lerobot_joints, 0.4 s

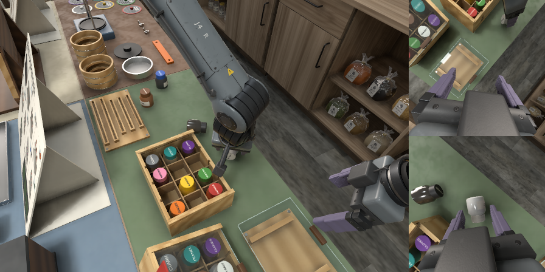R joints 57 -8 -125 55 -60 10 -28, 271 6 844, -42 -5 -91, -11 99 0, 60. L joints 30 40 -42 78 -80 -16 1, 430 228 969, -11 -41 -91, -97 25 0, 94. Torso joints 654. Base. Camera 711 61 1415, -61 -19 -77, -31 95 1
{"right_j1.pos": 56.8, "right_j2.pos": -7.8, "right_j3.pos": -124.7, "right_j4.pos": 54.8, "right_j5.pos": -59.8, "right_j6.pos": 10.2, "right_j7.pos": -27.7, "right_grip.pos": 63, "left_j1.pos": 30.3, "left_j2.pos": 39.5, "left_j3.pos": -41.6, "left_j4.pos": 78.5, "left_j5.pos": -80.2, "left_j6.pos": -15.9, "left_j7.pos": 1.2, "left_grip.pos": 100, "t1.pos": 653.7, "forward.pos": 0.0, "left.pos": 0.0, "turn_left.pos": 0.0}

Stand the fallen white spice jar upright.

{"right_j1.pos": 55.4, "right_j2.pos": -8.6, "right_j3.pos": -125.5, "right_j4.pos": 52.7, "right_j5.pos": -59.0, "right_j6.pos": 10.3, "right_j7.pos": -28.3, "right_grip.pos": 63, "left_j1.pos": 30.3, "left_j2.pos": 39.6, "left_j3.pos": -41.6, "left_j4.pos": 78.5, "left_j5.pos": -80.2, "left_j6.pos": -15.9, "left_j7.pos": 1.2, "left_grip.pos": 100, "t1.pos": 653.7, "forward.pos": 0.0, "left.pos": -0.1, "turn_left.pos": 0.0}
